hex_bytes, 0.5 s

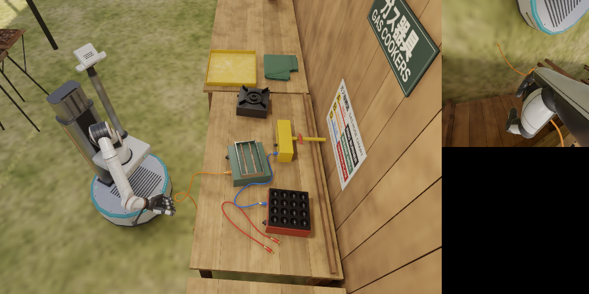R -307 1572 700, 94 29 -18, -10 75 66, 19, tips 24 38 154, 24 95 157, 9 62 106, -14 57 94, -30 56 85. Base. Camera 2212, -2 80 60, 100 2 0

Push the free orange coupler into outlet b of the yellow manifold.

9529A4897800800800DCA800800800800800800800800800800800800800800800800800800
